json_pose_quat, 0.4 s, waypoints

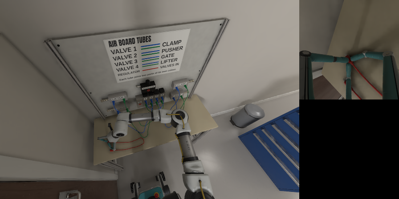R 535 227 -10, 11 54 -84, -16 -82 -55, 9, tips 0 -8 164, 11 5 167, -11 5 167. Base. Head -16 53. Camera 221 -25 863, 57 -17 -80, -28 -96 0
{"arm": {"position": [0.535, 0.227, -0.010], "rotation": [0.283, -0.954, 0.093, -0.029], "gripper": 0.009, "thumb": [0.000, -0.008, 0.164], "index": [0.011, 0.005, 0.167], "middle": [-0.011, 0.005, 0.167]}, "base": [0.000, 0.000, 0.000], "head": [-0.287, 0.930]}

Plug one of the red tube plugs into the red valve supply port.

{"arm": {"position": [0.534, 0.225, 0.029], "rotation": [0.287, -0.950, 0.113, -0.034], "gripper": 0.000, "thumb": [0.000, -0.006, 0.165], "index": [-0.001, 0.000, 0.160], "middle": [0.001, 0.002, 0.161]}, "head": [-0.288, 0.931]}
